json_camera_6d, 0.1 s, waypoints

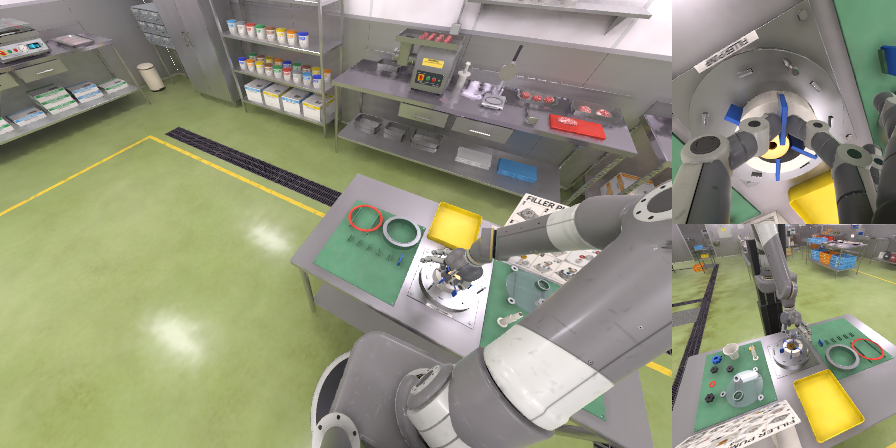R 421 200 849, -5 52 85, -49 -75 43, 1, tips 0 -14 175, 30 95 176, 0 10 178, -30 99 175. Base. Camera 911, 0 -60 -80
{"arm": {"position": [0.421, 0.200, 0.849], "rotation": [-0.869, 0.397, -0.296, -0.493, -0.754, 0.434], "gripper": 0.001, "thumb": [0.000, -0.014, 0.175], "index": [0.030, 0.095, 0.176], "middle": [0.000, 0.010, 0.178], "ring": [-0.030, 0.099, 0.175]}, "base": [0.000, 0.000, 0.000]}

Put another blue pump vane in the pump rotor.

{"arm": {"position": [0.421, 0.203, 0.854], "rotation": [-0.869, 0.395, -0.298, -0.493, -0.751, 0.440], "gripper": 0.000, "thumb": [0.000, -0.005, 0.172], "index": [0.030, 0.094, 0.176], "middle": [0.000, -0.004, 0.171], "ring": [-0.030, 0.100, 0.175]}, "base": [0.000, 0.000, 0.000]}
